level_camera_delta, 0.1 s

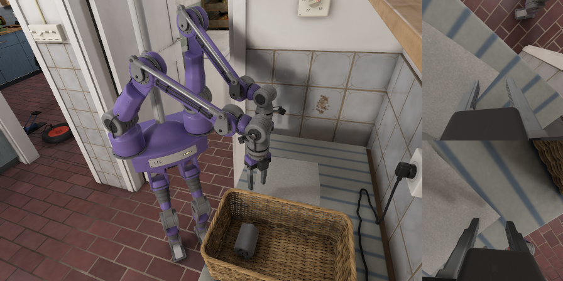R 113 660 639, 1 100 1, -90 1 -44, 42. L 169 660 851, 1 100 -1, -43 1 90, 42. Camera 715, -5 58 81, 100 8 0

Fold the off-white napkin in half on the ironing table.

R499514500500500500500 L501514499
